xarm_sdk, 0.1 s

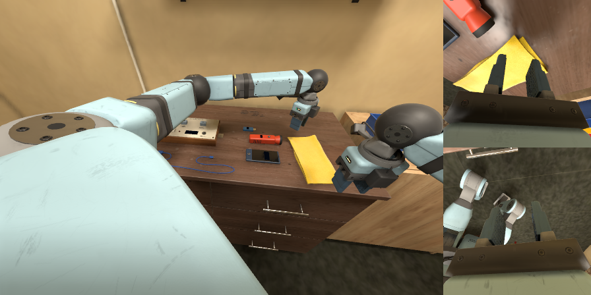R 502 50 941, 1 0 -100, 75 -66 0, 42. L 698 304 889, 0 0 -100, 100 5 0, 34. Camera 118 65 1279, 44 57 -69, 79 -61 0
right.set_servo_cartesian([502.1, 50.1, 940.6, 179.8, -0.3, 48.9])
right.set_gripper_position(379)
left.set_servo_cartesian([698.2, 303.8, 889.2, -179.9, 0.2, 92.9])
left.set_gripper_position(303)

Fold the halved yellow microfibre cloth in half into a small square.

right.set_servo_cartesian([480.2, 5.2, 954.7, 180.0, 0.2, 48.8])
left.set_servo_cartesian([704.5, 290.8, 896.2, -179.7, 0.0, 112.4])
